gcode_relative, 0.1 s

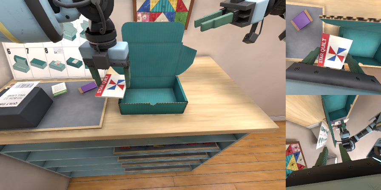R 595 -194 1093, 0 95 -32, -100 2 5, 36. L 516 77 952, 0 0 -100, -13 -99 0, 84. Base. Head -3 46. Camera 232 -4 1182, 70 -4 -72, -5 -100 0

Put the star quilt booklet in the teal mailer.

T2 G91 G1 X-0.3 Y-15.7 Z1.2 A0.3 B0.0 C0.9 S80.8
